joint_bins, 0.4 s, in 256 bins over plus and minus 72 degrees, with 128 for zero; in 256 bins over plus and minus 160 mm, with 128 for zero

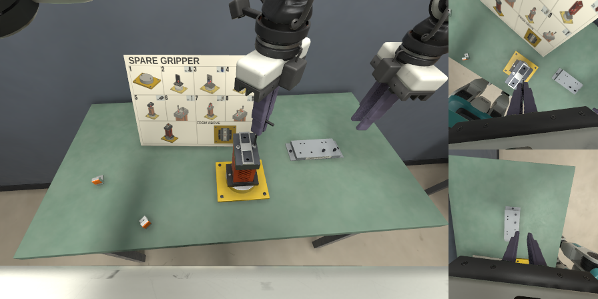R joints 102 60 -97 93 -84 93 -57, 481 -351 1011, 0 0 -100, -100 0 0, 22. L joints 110 -1 -97 80 -69 87 -54, 418 -75 1059, 0 0 -100, 74 -68 0, 4. Torso joints 399. Base. Head 0 54. Camera 143 0 1357, 58 0 -81, 0 -100 0

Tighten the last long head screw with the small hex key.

128 128 128 128 128 128 128 43 134 127 121 127 136 123 206 0 128 128 128 128 128 128
